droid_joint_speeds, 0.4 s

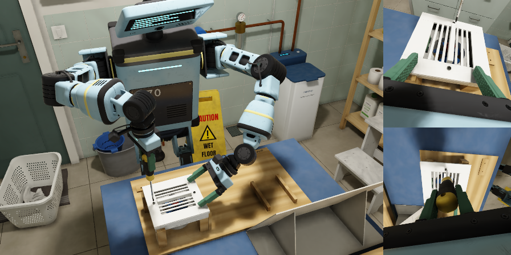R joints 120 21 -100 76 -72 92 121, 528 -116 294, 0 1 -100, -93 -37 0, 32. L joints 116 21 -144 83 -147 -34 58, 526 32 131, 6 -85 -53, -100 -7 0, 110. Torso joints 501. Base. Camera 1322 -148 988, -79 17 -59, 24 97 -3

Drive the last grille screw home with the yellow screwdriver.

[-0.12, 0.04, 0.19, 0.03, -0.15, 0.13, -2.18, 1.00, 0.00, 0.00, 0.00, 0.00, 0.00, 0.00, 0.00, 0.00, 0.000, 0.000, 0.000, 0.000]
